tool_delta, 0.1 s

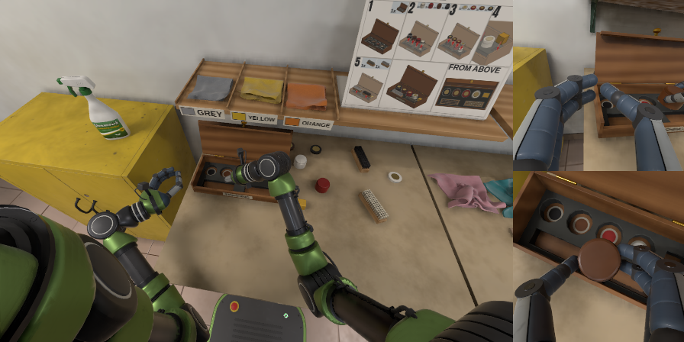R -60 627 443, -19 82 53, 94 0 34, 46, tips 0 -31 145, 12 32 147, -12 32 147. L -281 565 406, 28 9 96, 96 0 -28, 4, tips 0 11 145, 12 -10 146, -12 -10 147. Base. Camera 1531, 0 80 59, 100 0 0

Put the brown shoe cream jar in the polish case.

R518466520501501498485t500513497i500489498m500488498 L500500500500500500501t500500500i500499500m500500500 B500500500
